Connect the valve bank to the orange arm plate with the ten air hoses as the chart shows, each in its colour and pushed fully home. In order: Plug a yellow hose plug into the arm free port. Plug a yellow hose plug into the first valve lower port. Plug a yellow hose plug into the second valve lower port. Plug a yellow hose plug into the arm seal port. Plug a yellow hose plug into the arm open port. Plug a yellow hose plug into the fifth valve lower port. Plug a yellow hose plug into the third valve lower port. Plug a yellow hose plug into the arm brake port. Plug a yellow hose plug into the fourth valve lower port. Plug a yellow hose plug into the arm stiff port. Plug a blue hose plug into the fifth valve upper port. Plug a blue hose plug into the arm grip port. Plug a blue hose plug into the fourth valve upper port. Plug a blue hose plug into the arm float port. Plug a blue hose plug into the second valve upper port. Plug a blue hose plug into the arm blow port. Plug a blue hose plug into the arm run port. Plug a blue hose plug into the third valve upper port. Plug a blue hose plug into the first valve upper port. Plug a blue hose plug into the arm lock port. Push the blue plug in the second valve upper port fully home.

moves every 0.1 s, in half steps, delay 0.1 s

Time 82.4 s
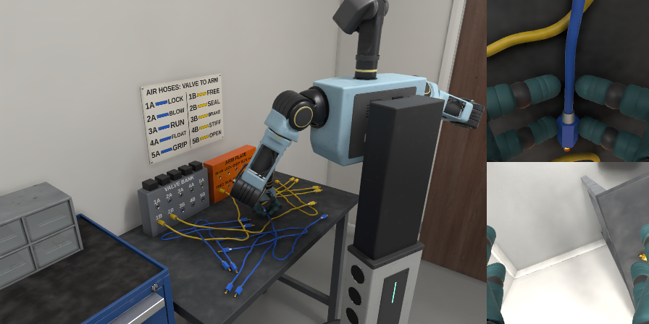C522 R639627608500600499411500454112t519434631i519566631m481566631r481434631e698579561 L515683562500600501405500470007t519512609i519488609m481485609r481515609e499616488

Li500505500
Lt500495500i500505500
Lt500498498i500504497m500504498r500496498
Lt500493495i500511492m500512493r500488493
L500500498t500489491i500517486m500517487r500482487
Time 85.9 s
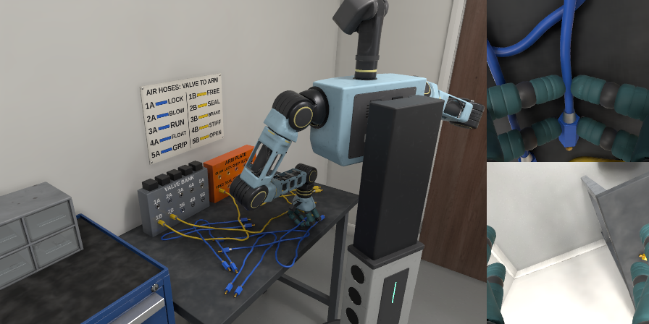C522 R638627608500600499411500454112t519434631i519566631m481566631r481434631e698579561 L551683542500600501425500567002t519509609i519491608m481488607r481514608e500616486

Li500510493m500508495r500491494
Lt500493495r500490493
Li500511492m500509494
R492502496500504500500t500512500i500488500m500488500r500512500 Lt500495496i500509494m500508495r500491494
R478506492500512500500 L498500498t500503498i500499497m500500498r500499497
R458512487500522500500t500511500i500489500m500489500r500511500 Lt500512500i500488500m500491501r500507500
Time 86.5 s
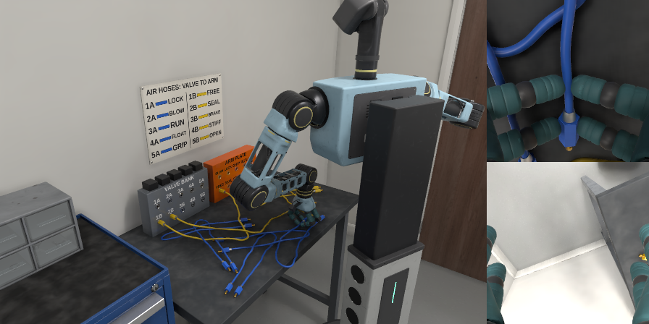C522 R638627608500600499411500455104t519441632i519560632m481560632r481440632e698578562 L551683542500600501425500567003t519509609i519491609m481488608r481514609e500616486

R438518483500532500500t500510499i500490499m500490499r500510499 Lt500515501i500484501m500488502r500510501
R424524479500538500500t500511498i500489500m500489500r500511500 Lt500513502i500486502m500488502r500511502
R424526475500542500500t500511493i500489495m500489495r500511495e477446582 L498496498t500506501m500493501r500506501
R430526471500544500500t500515485i500488488m500488488r500512488e469508556 L498486498m500497500
R430524467500544502500t500515483i500483482m500483482r500517482e458574529 L500478498i500499500
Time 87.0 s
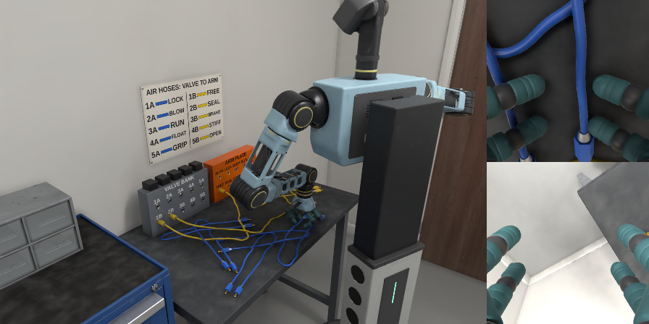C522 R626632605502600499403501476069t519458627i519544629m481544629r481456629e694570576 L551683542500600501425500567034t519525610i519475609m481475609r481525610e500616486

R425524463500542502500t500512486i500486484m500486484r500514484e448608515 L500470496
R411530455500546502500t500508491i500489488m500489488r500511488e430624511 L494448496500498500500
R393538445502556502500t500503497i500496495m500496495r500504495 L486418496500496500500
R377544440502566502500t500501498i500498497m500498497r500502497 L464402492500486500500e474484484
R367544436502570500500t500501500i500499500m500499500r500501500e376618504 L438402487500472500500
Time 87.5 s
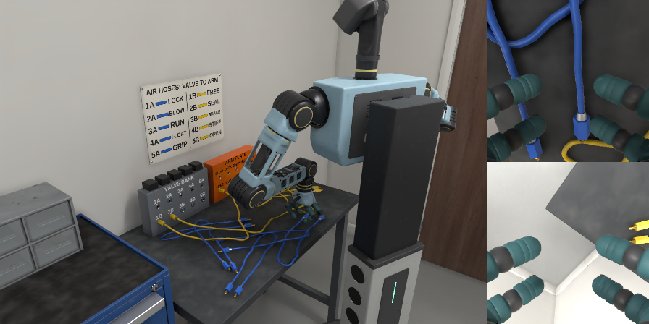C522 R607639596501600499401501515036t519475610i519527611m481527611r481473611e680595578 L549670542501600501424500565034t519525610i519475609m481475609r481525610e497614485

R367546438500572500500t500504498i500495498m500495498r500506498e374590510 L408412483500458502500
R367544438502572500500t500501500i500499500m500499500r500501500e374576502 L384424484500450502500
R369546440502572502500t500499500i500500499m500500499r500500499e372572486 L368430494498444502500
R369546440502574502500t500498501e372568468 L356434506498440502500
R369548442500572502500 L348436508498440502500
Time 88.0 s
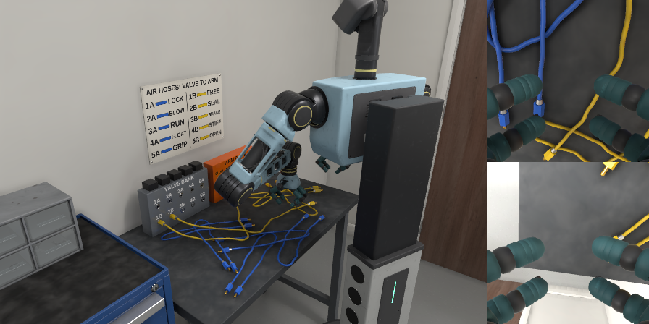C522 R580649584501600499420501560033t519476609i519525610m481525610r481475610e654612577 L527655540500600501407500536034t519525610i519475609m481475609r481525610e486605476

R371546444500570502500 L344436500500438502500
R391540451500560502500 L346436484500438500500
R417532461502548502500 L350434468500438500500
R450520475502530502500 L369436460500444502500e449354437
L397442461500452502500e463362449
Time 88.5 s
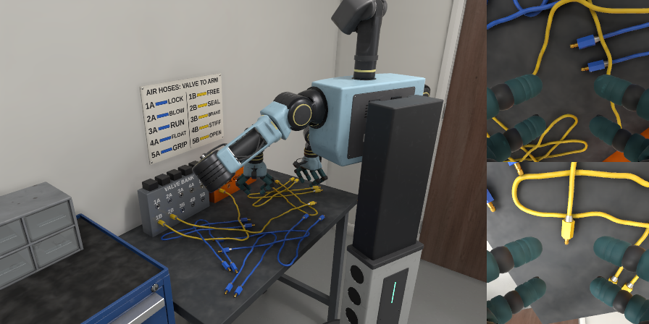C522 R560656576501600499448501585034t519475609i519525610m481525610r481475610e633619569 L499644537500600500400500499034t519525610i519475609m481475609r481525610e473582463

L422448465500460502500e495424448
R502502500 L429450463500460502500e527486440
L421446453500456502500e551530431
L421450447498454502500
L431458453498460502500
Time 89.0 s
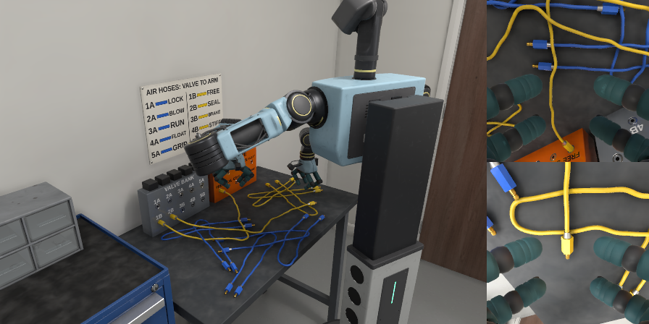C522 R558657575500600499452501587034t519475609i519525610m481525610r481475610e633619568 L482633530500600501405501469034t519525610i519475609m481475609r481525610e478577451

L454472469498472502500
L476484484
hold
hold
hold
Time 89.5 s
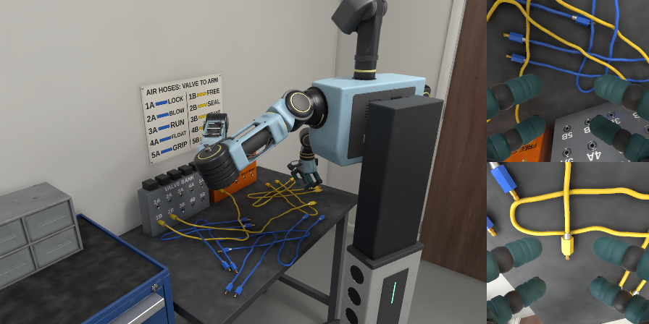C522 R558657575500600499451501587034t519475609i519525610m481525610r481475610e633619568 L474629524500600501411500455034t519525610i519475609m481475609r481525610e481580448

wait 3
R504500500 L504498500
hold
L506498500
L504498500
hold
hold
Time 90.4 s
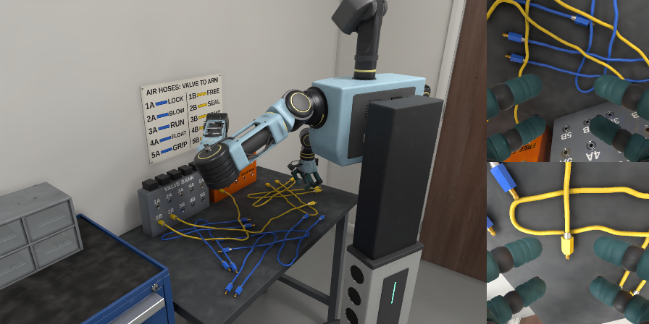C522 R558657575500600499451500587034t519475609i519525610m481525610r481475610e633619568 L474629524499600500411500454034t519525610i519475609m481475609r481525610e481580449

R508520500t500501499i500498499m500498499r500502499
R512544502500500502500t500506497i500491496m500491496r500509496
R518576504t500502499i500497499m500497499r500502499
R522594504t500506497i500491495m500491495r500509495
R518596504t500499501i500501501m500501501r500499501
R512584504500500502500t500503499i500495498m500495498r500505498
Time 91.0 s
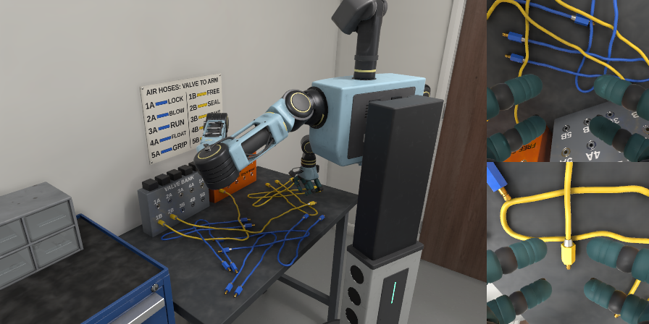C522 R561671576500600499452501587022t519480607i519518606m481518606r481482606e637620566 L474629524499600500411500454034t519525610i519475609m481475609r481525610e481580449

R506564502t500499502i500503503m500503503r500497503
R502544500
R502524500
hold
hold
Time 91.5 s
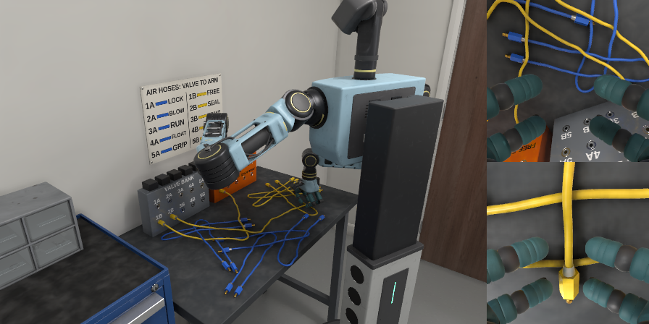C522 R561680576499600499451501587025t519479609i519520609m481520609r481480609e637620565 L474629524499600500411500454034t519525610i519475609m481475609r481525610e481580449

hold
hold
Rt500505500i500495500m500495500r500505500
hold
Rt500505500i500495500m500495500r500505500
Rt500505500i500495500m500495500r500505500
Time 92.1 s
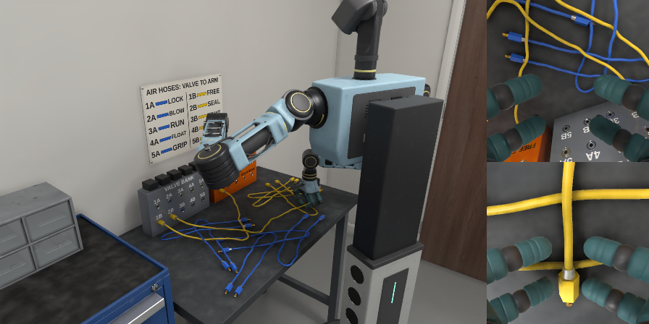C522 R561680576499600499451500587017t519483609i519517609m481517609r481483609e637620565 L474629524499600500411500454034t519525610i519475609m481475609r481525610e481579449

Rt500505500i500495500m500495500r500505500
Rt500505500i500495500m500495500r500505500
Rt500505500i500495500m500497500r500505500
Rt500505500i500495500m500500499r500499500
Rt500505500i500495500r500499499
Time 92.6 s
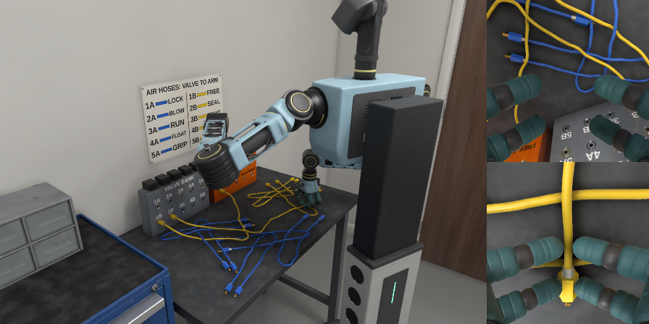C522 R561680576499600499451500587003t519491609i519510609m481513610r481488610e637620565 L474629524499600500411500454034t519525610i519475609m481475609r481525610e481579449

Rt500505500i500495500m500500499
Rt500506499i500494499
Rt500503497i500495497m500496498r500505498
Rt500504496i500494495m500494497r500506497
hold
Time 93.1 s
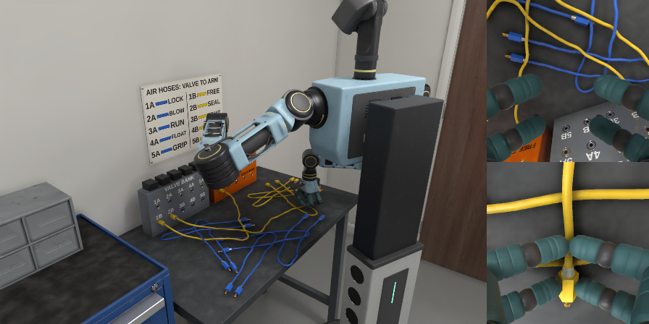C522 R561680576499600499451500587000t519493611i519508611m481512609r481488609e637620565 L474629524499600500411500454034t519525610i519475609m481475609r481525610e481579449

hold
Rt500505496i500493495r500505497
Rm500495497r500506497
Ri500492494m500494496r500506496
Rt500506495i500491494m500493496r500507496
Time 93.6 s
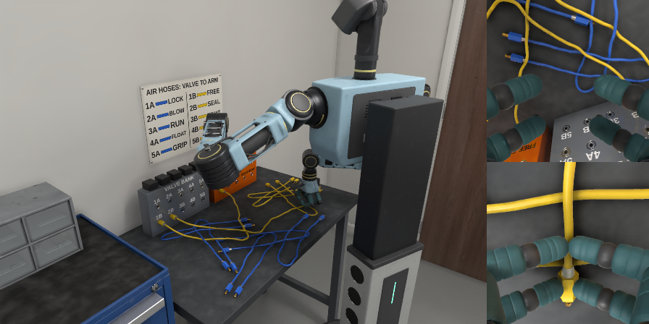C522 R561680576499600499451500587000t519493610i519508610m481511609r481489609e637620565 L474629524499600500411500454034t519525610i519475609m481475609r481525610e481579449

Ri500491493r500507495
R502496498t500507495i500490493m500492495r500508495
R502488498r500509494
R502476500t500507494i500489492m500491494
R502464500r500510493
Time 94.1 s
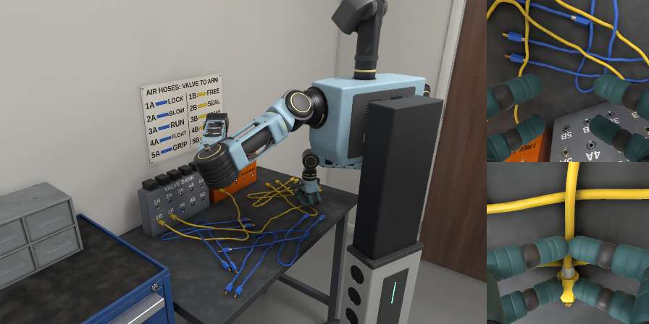C522 R561679576499600499451500587000t519494610i519508610m481511609r481489609e637620565 L474629524499600500411500454034t519525610i519475609m481475609r481525610e481580449

R502450500t500508494i500488491m500490493
R502438500t500508493i500488490m500489492r500511492
R502438500t500509493i500487490
R500446500i500487489m500488491r500512491
R500462500t500509492i500486489
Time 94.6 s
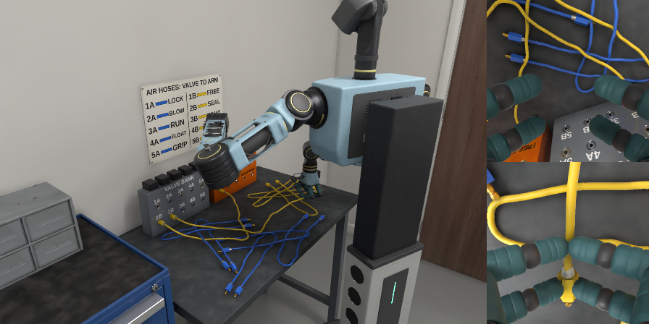C522 R561669576499600499451500587000t519494610i519508610m481511609r481489609e637620566 L474629524499600500411500454034t519525610i519475609m481475609r481525610e481579449

Rt500510492i500486488m500487490r500513490
Ri500485488
Rt500510491i500485487m500486489r500514489
Rt500511491i500484487
Rt500511490i500484486m500485488r500515488
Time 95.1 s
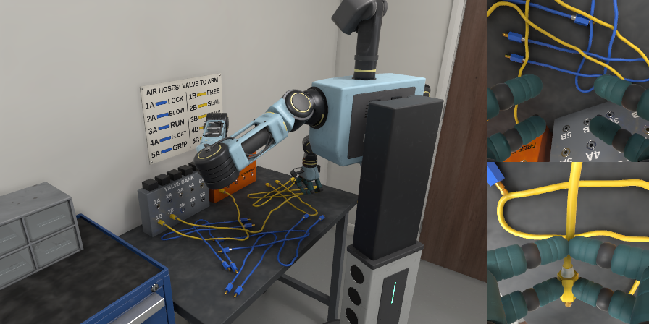C522 R561665576499600499451500587000t519494610i519508610m481511609r481489609e637620566 L474629524499600500411500454034t519525610i519475609m481475609r481525610e481579449

R506498500i500483485r500516487
R514494504500496500500t500512490m500484487
R528486508500490500500t500512489i500483484m500484486r500517486
R550470513500480500500i500482484e546488525
R574456517500470500500i500482483m500483485r500517485
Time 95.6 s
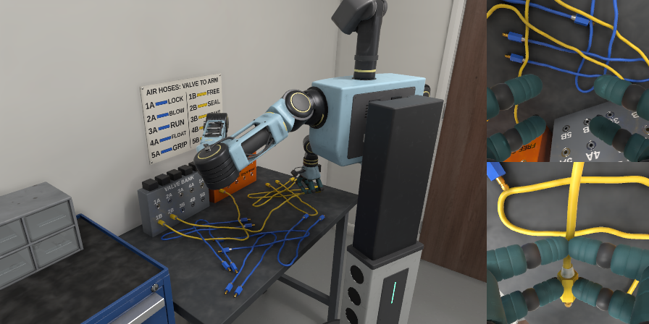C522 R563664577499600499449500586000t519494610i519507609m481511609r481489609e640619568 L474629524499600500411500454034t519525610i519475609m481475609r481525610e481580449

R590446523500464500500
R594444523500462500500
R580452519500468498500
R560464513500474498500
R536478508
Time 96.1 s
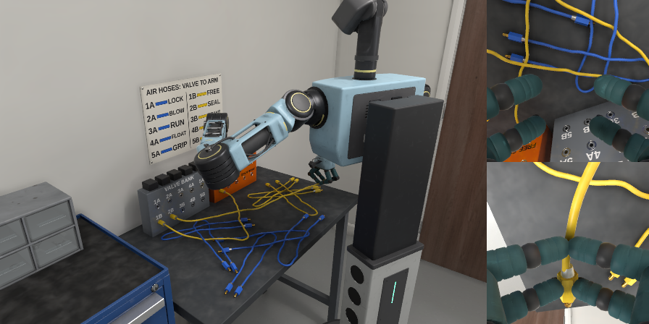C522 R579654581499600499431499572000t519494610i519507609m481510609r481489609e655614573 L474629524499600500411500454034t519525610i519475609m481475609r481525610e481580449

hold
R510496502
Rt500512489
hold
hold
hold
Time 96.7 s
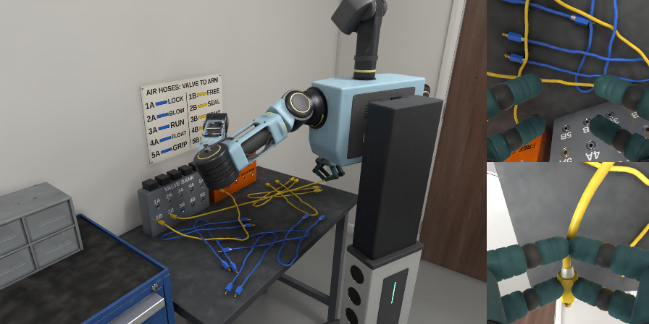C522 R582652581500600499427500569000t519494609i519507610m481510609r481489609e657613574 L474629524499600500411500454034t519525610i519475609m481475609r481525610e481580449

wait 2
B500503505
B500508516
B500515529
B500522541
B500528551
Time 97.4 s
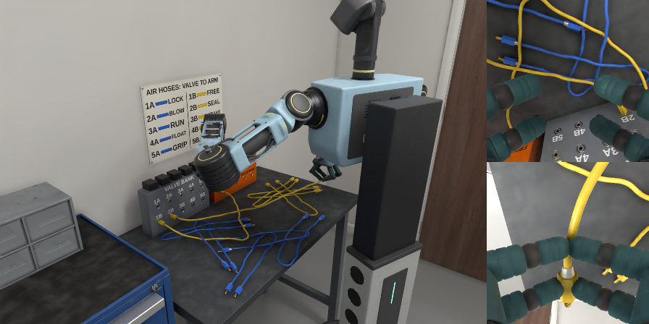C522 R574653579499600499424500564000t519494609i519507610m481510609r481489609e646613576 L470628516499600500414499449034t519525610i519475609m481475609r481525610e480580438

B499532560
B498536568
B498540574
B498542578
B498542579
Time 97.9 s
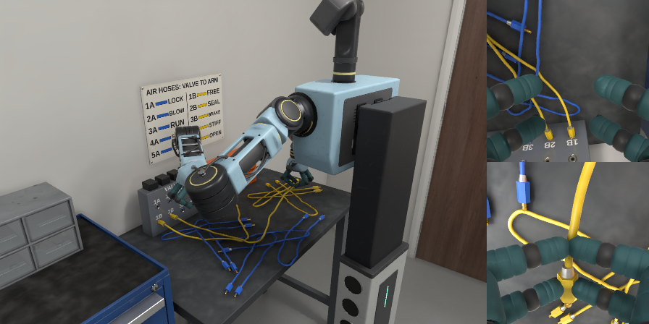C522 R536652560500600499409500542000t519494609i519507610m481510609r481489609e609613577 L452629471499600500430500428034t519525610i519475609m481475609r481525610e483580401

B498542579
B498541577
B499539573
B499535566
B499530557
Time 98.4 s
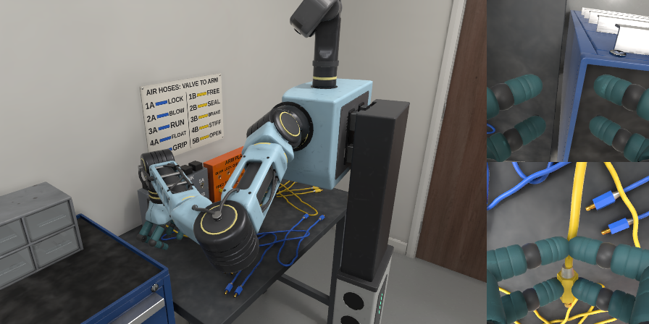C522 R506652533500600499402500518000t519494609i519507610m481510609r481489609e570613567 L447629426499600500451500413034t519525610i519475609m481475609r481525610e496580364

B499525548
B500520537
B500513525
B500506512
hold
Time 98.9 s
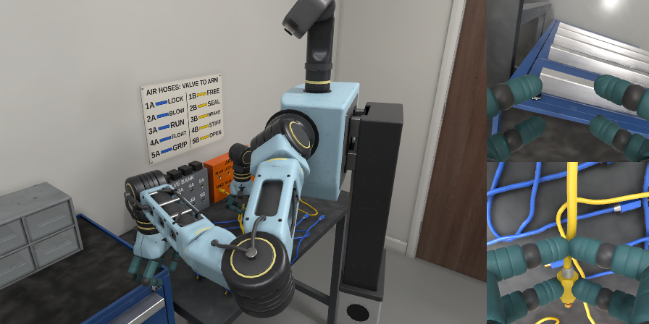C522 R493652515500600499400500503000t519494609i519507610m481510609r481489609e554613560 L450629401499600500463500407034t519525610i519475609m481475609r481525610e505580349

hold
hold
hold
hold
hold
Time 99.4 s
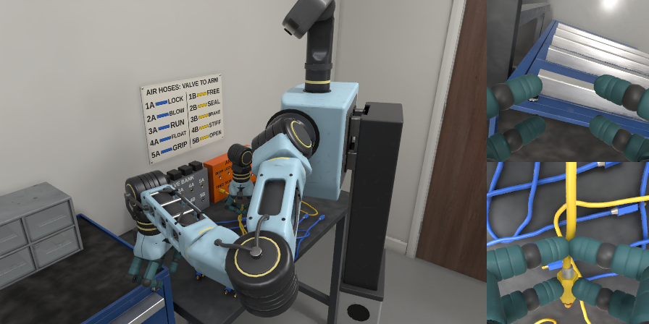C522 R493652515500600499400500503000t519494609i519507610m481510609r481489609e554613559 L450629401499600500463500407034t519525610i519475609m481475609r481525610e505580349

hold
hold
R504500516500494500500
R504502534500488500500
R503504566500476500500
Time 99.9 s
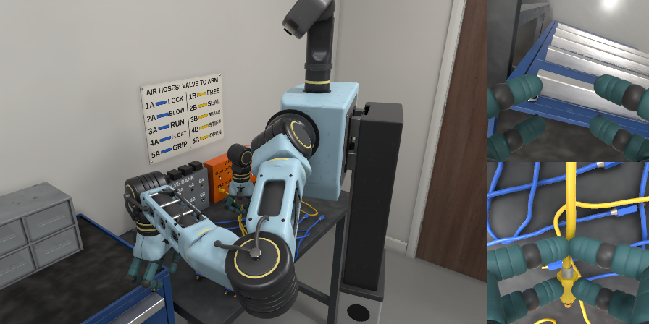C522 R493652516500600499400500502000t519494609i519507610m481510609r481489609e555612561 L450629401499600500463500407034t519525610i519475609m481475609r481525610e505580349

R503506594500466500500
R504506620502456502500
R504508634502452502500
R504506638502450500500
R504504640502448500500
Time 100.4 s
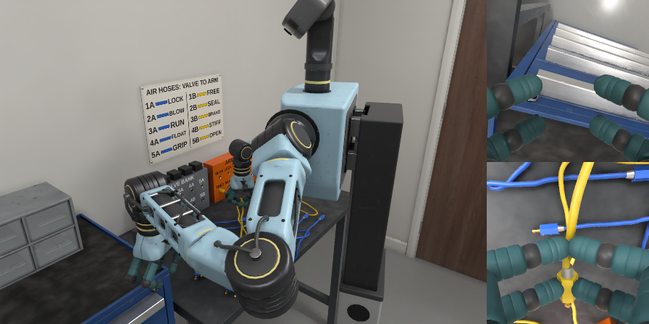C522 R493654539500600500404500473000t519494609i519507610m481510608r481489609e562601573 L450629401499600500463500407034t519525610i519475609m481475609r481525610e505580349

R504504640502448500500
R506506640502448502500
R508508640502448502500
R508508640502448502500
R506510638502450502500
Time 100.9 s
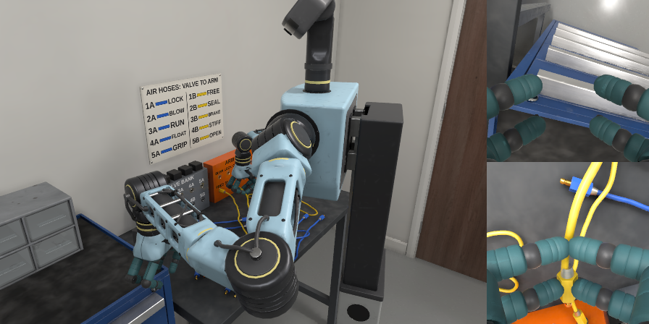C522 R494656564500600500417500444000t519494609i519507610m481510608r481489609e568587582 L450629401499600500463500407034t519525610i519475609m481475609r481525610e505580349

R504514632502454502500
R498530612502462502500
R493546588502472500500
R487558556
R482562534502492500500
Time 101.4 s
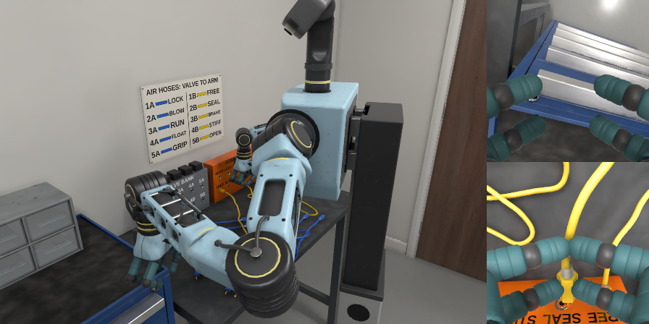C522 R493661587499600500436500423000t519494609i519507610m481510608r481489609e567586583 L450629401499600500463500407034t519525610i519475609m481475609r481525610e505580349

R486550516
R490536506
hold
hold
R500502498
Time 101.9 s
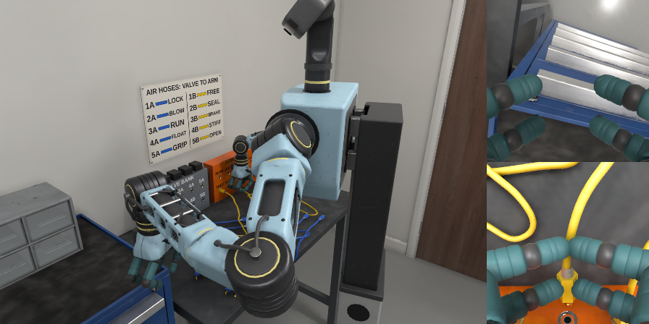C522 R491669591499600501437500422000t519494609i519507610m481510609r481489609e564590581 L450629401499600500463500407034t519525610i519475609m481475609r481525610e506580349

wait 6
R502498498
hold
hold
hold
R490500510
R480502520500502502500
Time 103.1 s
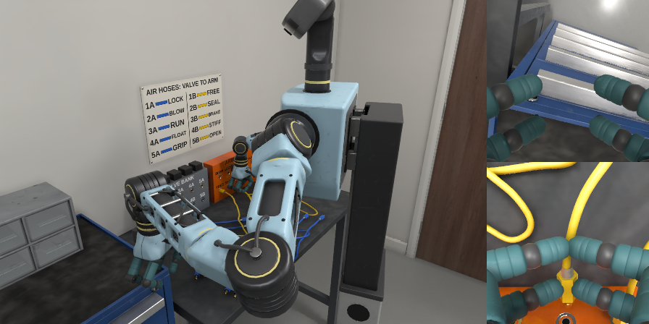C522 R491670591499600501437500422000t519494609i519507610m481510609r481489609e563591581 L450629401499600500463500407034t519525610i519475609m481475609r481525610e505580349

R476500522
R482500518
R486498514
R488500512
R486498512
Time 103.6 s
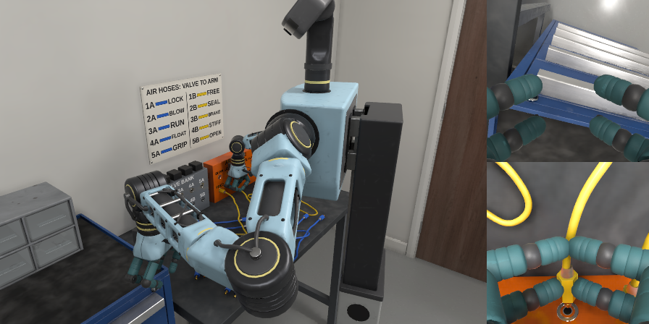C522 R487670594499600501437500423000t519494609i519507610m481510609r481489609e559592580 L450629401499600500463500407034t519525610i519475609m481475609r481525610e506580349

R484498514
R482498516
R480498516
R478498518
R478498518
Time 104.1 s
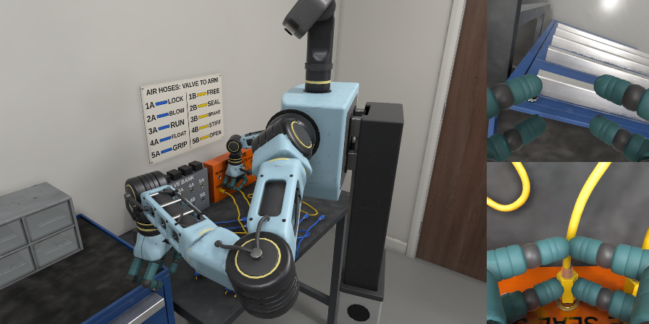C522 R484670597499600501437500423000t519494609i519507610m481510609r481489609e555594579 L450629401499600500463500407034t519525610i519475609m481475609r481525610e505580349

R482498516
hold
R494498508
R498498502
R500498502
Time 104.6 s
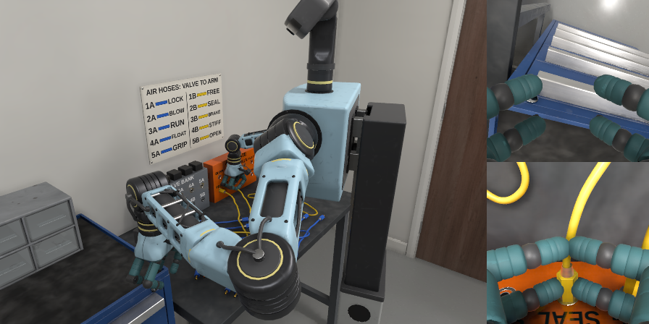C522 R483670597498600501437500422000t519494609i519507610m481510609r481489609e555594579 L451628401499600500463500407034t519525610i519475609m481475609r481525610e505580349

hold
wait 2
Rm500484486
Rt500505494i500490490m500490491r500511491
Rt500492499i500505497m500503498r500497498
Rt500486500i500516500m500513501r500487501
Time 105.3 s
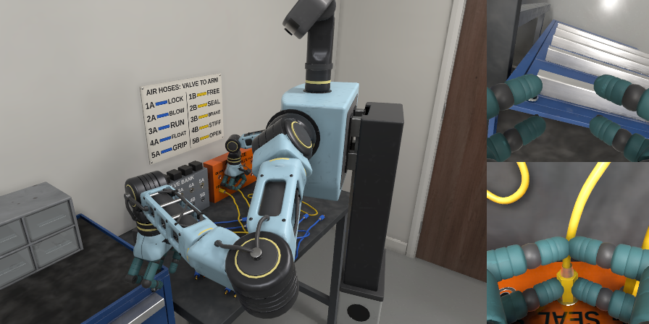C522 R483670597498600501437500422000t519493608i519508609m481511608r481489608e555593579 L450629401499600500463500407034t519525610i519475609m481475609r481525610e505580349

R500488500t500482501i500518501m500515501r500485501
R508476494i500514502m500513502
R522454488500500498500m500506501r500494501
R538436483500502498500t500498500r500499500
R558436493498510498500
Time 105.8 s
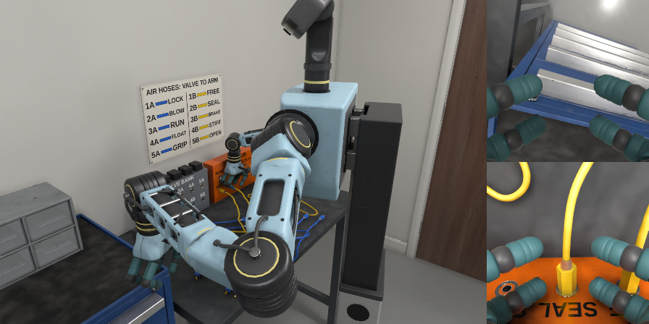C522 R484666597499600501437500423034t519475609i519525609m481525609r481475609e559591581 L450629401499600500463500407034t519525610i519475609m481475609r481525610e506580349

R578448509498518498500
R597466537496526498500
R609482559496534498500
R615490572496538498500
R617494578498540498500
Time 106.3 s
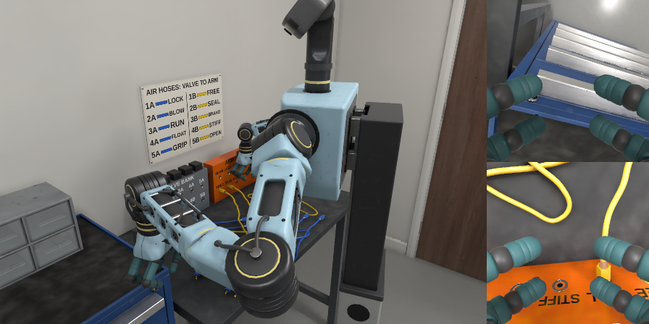C522 R500657602499600500426500433034t519475609i519525610m481525610r481475609e573577586 L450629401499600500463500407034t519525610i519475609m481475609r481525610e505580349

R615496578498540498500
R609500575500536498500
R589498561500530498500
R567498543500522498500
R540496523500514500500
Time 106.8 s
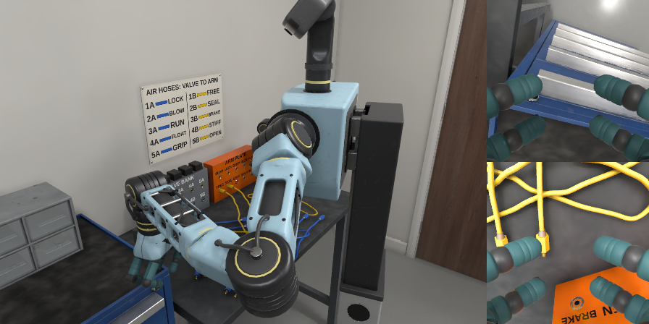C522 R521657616500600499411500454034t519475609i519525610m481525610r481475609e579561588 L450629401499600500463500407034t519525610i519475609m481475609r481525610e505580349

R522498510
hold
hold
hold
R500504502496498496500t500504500i500496500m500496500r500504500
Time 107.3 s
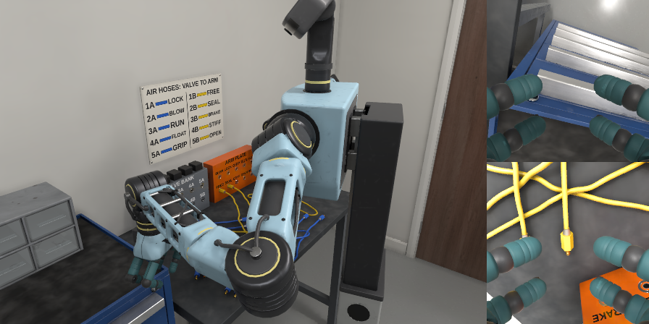C522 R525657619500600499409500458034t519475609i519525610m481525610r481475609e579558588 L450629401499600500463500407034t519525610i519475609m481475609r481525610e505580349

R500510504490496492500t500504499i500494498m500495498r500506498
R500520506484496490500t500504500i500496500m500496500r500503500
R500532508480494488500t500505498i500493497m500493497r500507497
R500558504482496490500t500501500i500500501m500499500r500500501
R500582500486496494500m500501500
